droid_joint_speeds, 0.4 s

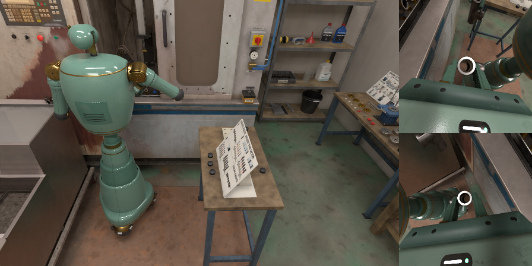R joints 23 50 -47 136 81 -84 13, 299 -110 1058, 14 53 -84, 97 -25 0, 31. L joints -4 12 5 124 115 -132 -17, 298 136 1053, 1 -78 -62, -100 -2 1, 37. Torso joints 495. Base. Camera -1367 -554 1991, 79 -4 -61, -2 -100 3

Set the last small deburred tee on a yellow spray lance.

[0.00, 0.00, 0.00, 0.00, 0.00, 0.00, 0.00, 1.00, 0.00, 0.00, 0.00, 0.00, 0.00, 0.00, 0.00, 1.00, 0.000, 0.049, 0.011, 0.000]
